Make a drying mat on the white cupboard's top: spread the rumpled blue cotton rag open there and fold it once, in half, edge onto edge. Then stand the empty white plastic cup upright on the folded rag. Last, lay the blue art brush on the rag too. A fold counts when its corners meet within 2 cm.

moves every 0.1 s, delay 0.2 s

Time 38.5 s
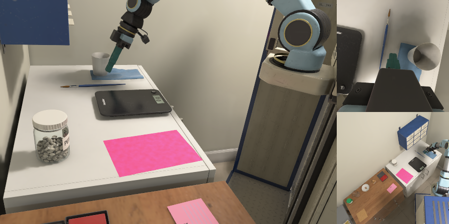C527 R458595511461590482458500591000e542471514

R497499492500501500510
R494499485500503500521
R492499479500504500500
R490499477500505500521
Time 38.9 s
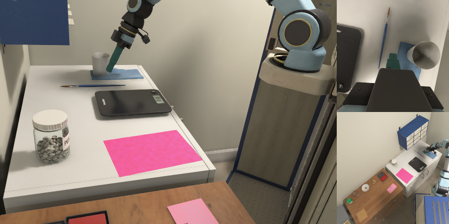C527 R458596510461590482458500591000e541471513

R490502478500505500500
R490506481500504500500
R490513487
R490518493
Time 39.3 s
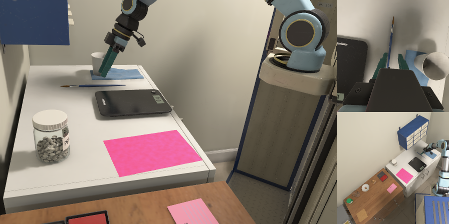C527 R453596500460590485465500594030e537470505

R493517496
R495513498
R497506499
hold
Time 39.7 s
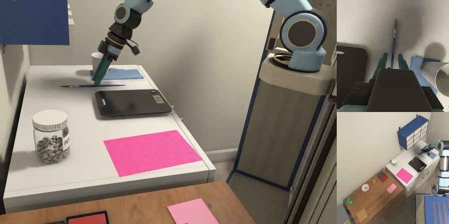C527 R449604496460591486466500594030e530477503

hold
hold
R501499500500500500493
hold
